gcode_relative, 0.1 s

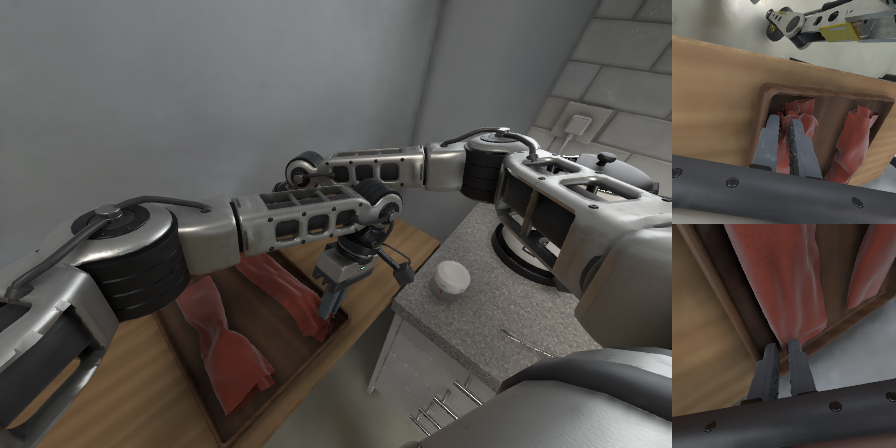R 508 -9 31, 12 55 -83, -35 80 48, 12. L 313 -96 29, -20 45 -87, -35 80 49, 12. Base. Head -22 45. Camera 115 -31 448, 66 -27 -71, -37 -93 0

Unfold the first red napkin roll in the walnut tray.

T1 G91 G1 X0.1 Y-2.1 Z6.1 A-0.6 B-0.3 C0.0 S15.9
T2 G91 G1 X1.4 Y-1.5 Z5.1 A-0.8 B-0.7 C0.0 S16.1
